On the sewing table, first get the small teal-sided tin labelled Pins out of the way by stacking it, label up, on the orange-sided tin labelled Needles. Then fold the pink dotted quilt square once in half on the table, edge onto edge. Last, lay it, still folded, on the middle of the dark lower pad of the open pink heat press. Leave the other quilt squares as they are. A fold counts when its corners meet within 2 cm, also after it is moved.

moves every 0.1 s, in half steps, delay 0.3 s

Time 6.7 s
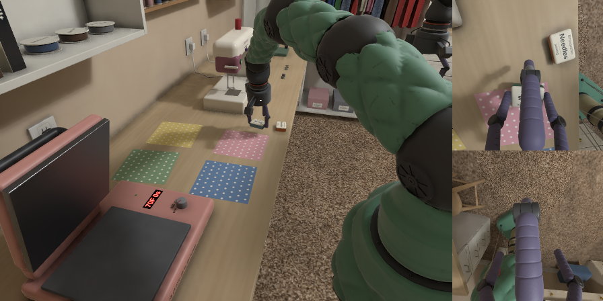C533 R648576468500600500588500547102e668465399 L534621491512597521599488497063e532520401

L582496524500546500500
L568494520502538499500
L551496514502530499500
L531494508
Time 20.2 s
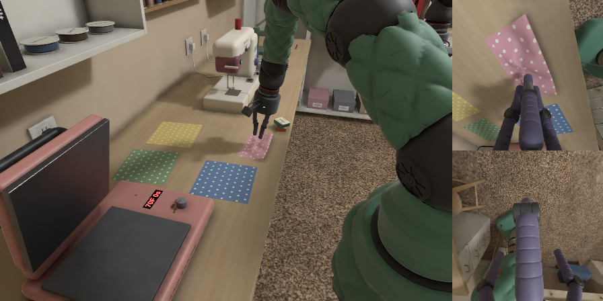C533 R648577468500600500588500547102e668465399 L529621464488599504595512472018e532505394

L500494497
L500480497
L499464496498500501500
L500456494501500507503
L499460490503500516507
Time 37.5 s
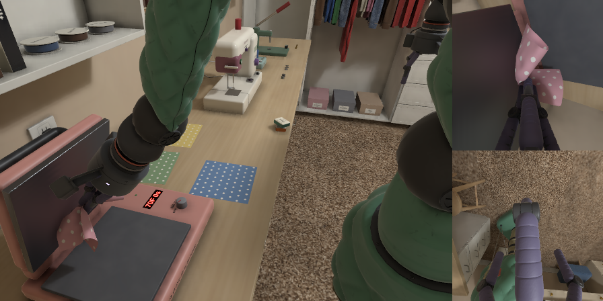C533 R647576468500600500588500547102e668465400 L437589348435575508575566491004e515471312

hold
hold
hold
hold
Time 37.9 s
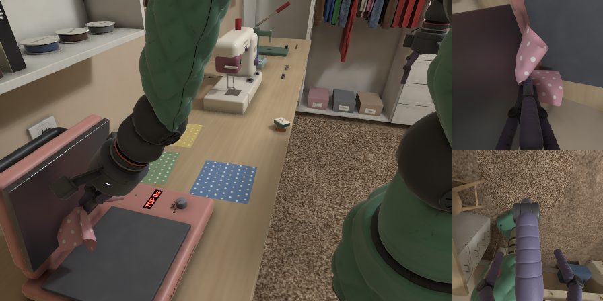C533 R647576468500600500588500547102e668465400 L437589348435575508575566491004e515471312

hold
hold
hold
hold
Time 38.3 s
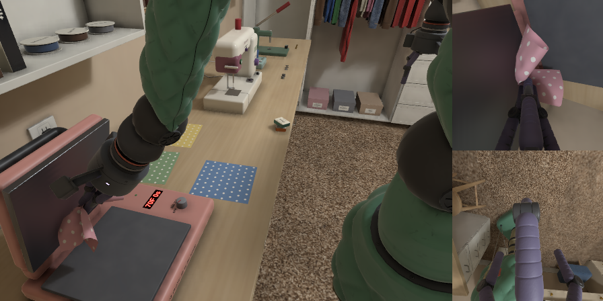C533 R647576468500600500588500547102e668465400 L437589348435575508575566491004e515471312

hold
hold
hold
hold
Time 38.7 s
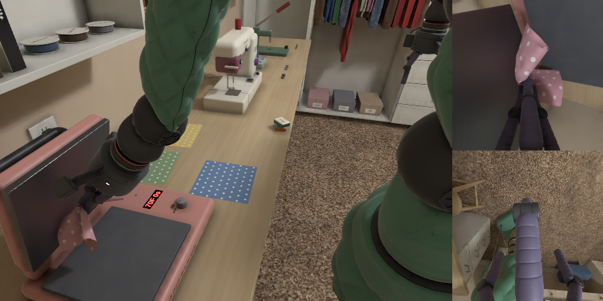C533 R647576468500600500588500547102e668465400 L437589348435575508575566491004e515471312

hold
hold
hold
hold
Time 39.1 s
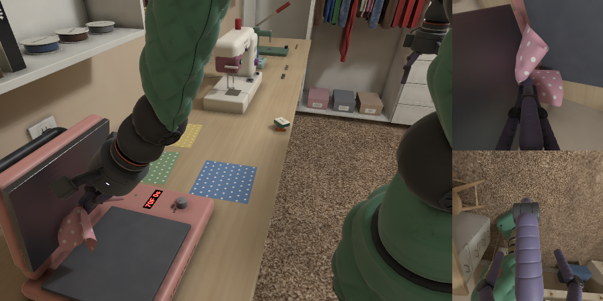C533 R647576468500600500588500547102e668465400 L437589348435575508575566491004e515471312

hold
hold
hold
hold
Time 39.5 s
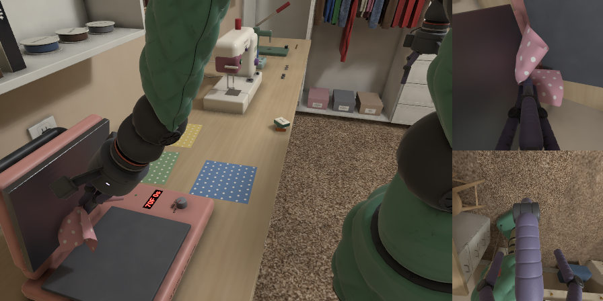C533 R647576468500600500588500547102e668465400 L437589348435575508575566491004e515471312

hold
hold
hold
hold
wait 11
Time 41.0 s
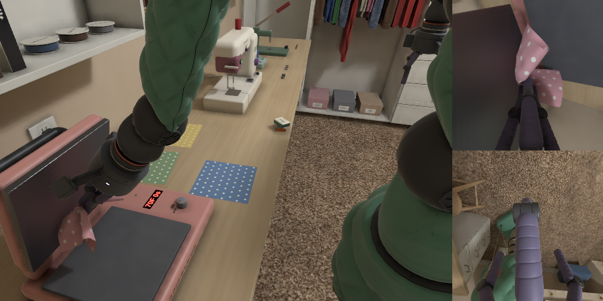C533 R647576468500600500588500547102e668465400 L437589348435575508575566491004e515471312

L506516498e481506506
L511536498e472520511
L526556496
L537564494
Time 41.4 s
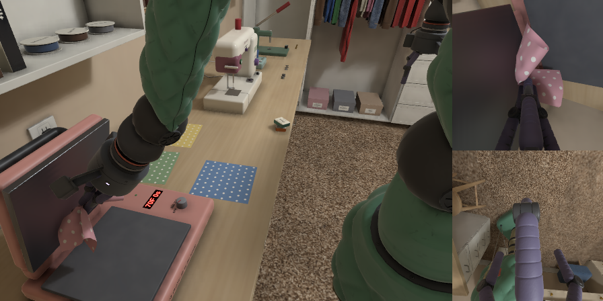C533 R647576468500600500588500547102e668465400 L437589348435575508575566491004e515471312

L554564493
L564564492
L567560492
L564558492
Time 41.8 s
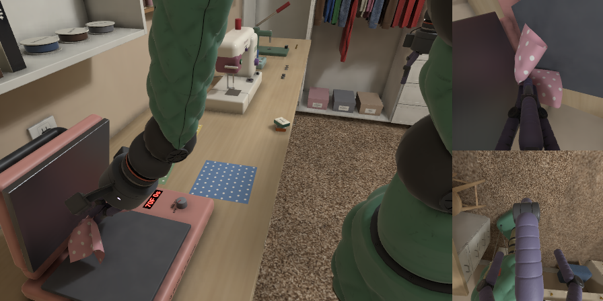C533 R647576468500600500588500547102e668465400 L440597348435575508575566491004e511474313

L559556491
L552554492
L546548492
L540542494
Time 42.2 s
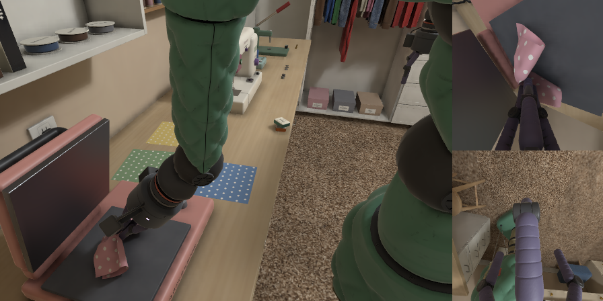C533 R647576468500600500588500547102e668465399 L451608346434575508575566491004e508480315

L527528495
hold
hold
hold
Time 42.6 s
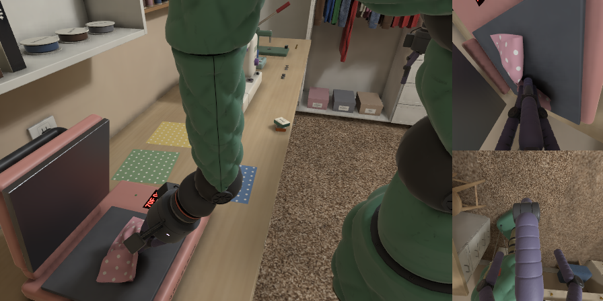C533 R647576468500600500588500547102e668465400 L458616345435575508575566491004e505486317

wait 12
L502496499500500500510
hold
hold
hold
hold
hold
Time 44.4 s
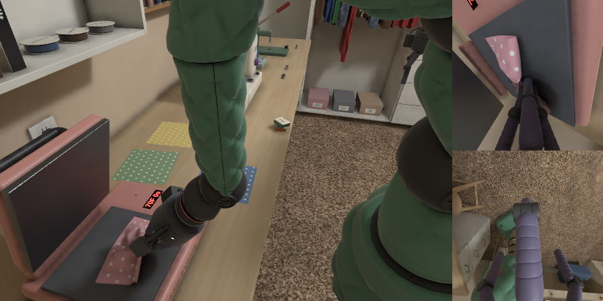C533 R647576468500600500588500547102e668465400 L459617345435575508575566491004e504487317

hold
hold
L502498499500500500512
hold
hold
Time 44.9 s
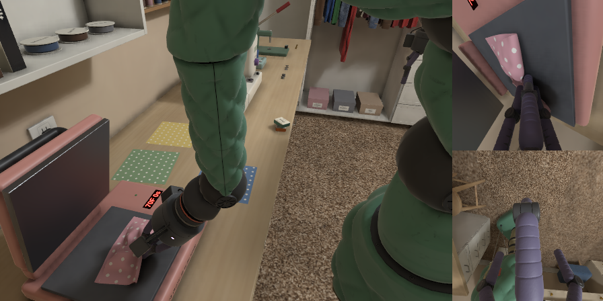C533 R647576468500600500588500547102e668465400 L459617345435575508575566491014e504487317

hold
L509494498
L521490497
L534480494
L542468490500500500503
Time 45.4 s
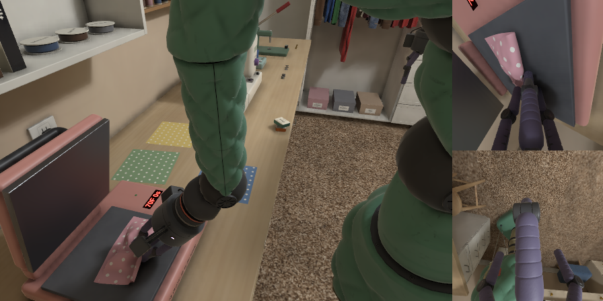C533 R647576468500600500588500547102e668465400 L459617345435575508575566491026e504487317

L537448484500500500514
L524426479
L510404472500500500528
L504390468
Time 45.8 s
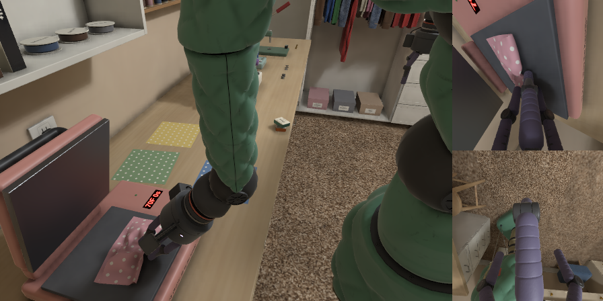C533 R647576468500600500588500547102e668465400 L464614344435575508575566491026e507485317

L500384466500500500515
L498386467
L496398471500500500508
L499420477
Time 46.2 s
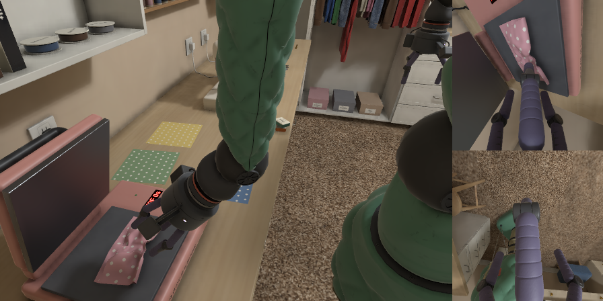C533 R647576468500600500588500547102e668465400 L466600340435575508575566491056e518473311

L498446483e560474477
L499470490
hold
hold
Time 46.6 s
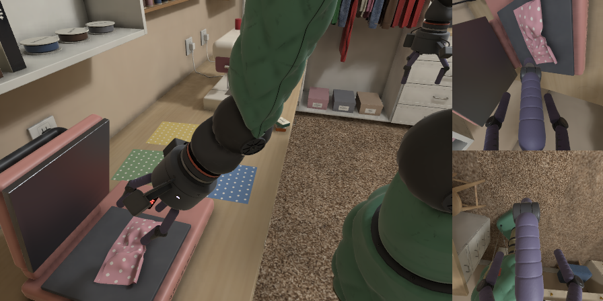C533 R647576468500600500588500547102e668465400 L466585336435575508575566491070e534462304

hold
hold
hold
hold
L500496497
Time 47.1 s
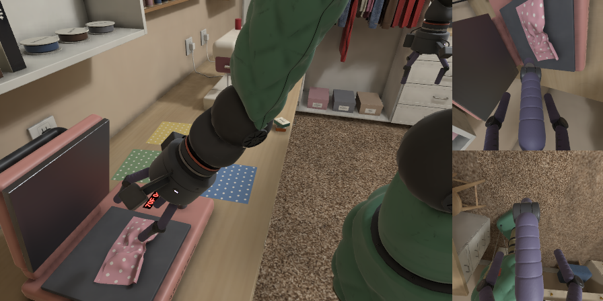C533 R647576468500600500588500547102e668465400 L465582336435575508575566491070e538461302

hold
L499498496
L500498497
hold
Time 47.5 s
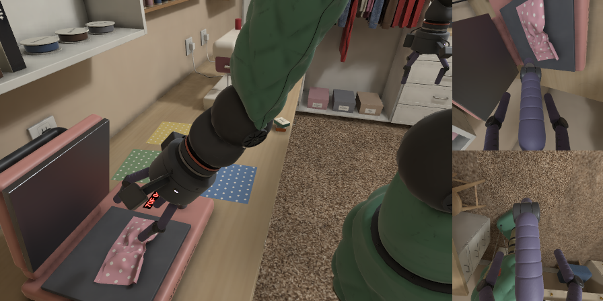C533 R647576468500600500588500547102e668465400 L465582336435575508575566491070e538461302

hold
hold
hold
hold
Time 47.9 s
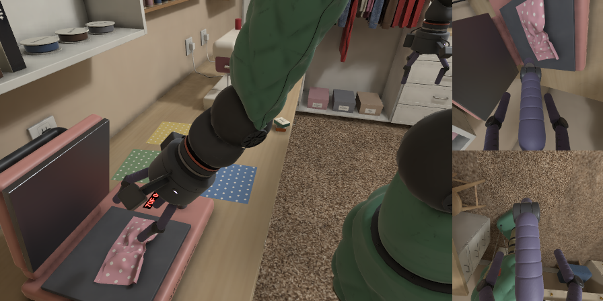C533 R647576468500600500588500547102e668465400 L465582335435575508575566491070e539461302

hold
hold
hold
hold
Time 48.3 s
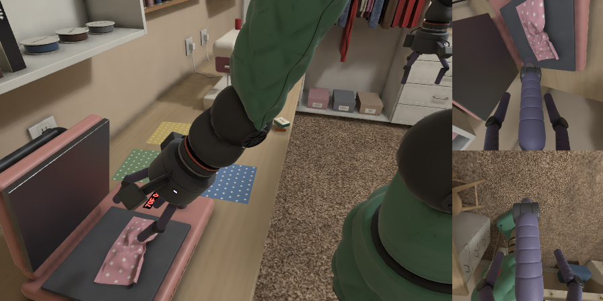C533 R647576468500600500588500547102e668465400 L465582335435575508575566491070e539461302

done
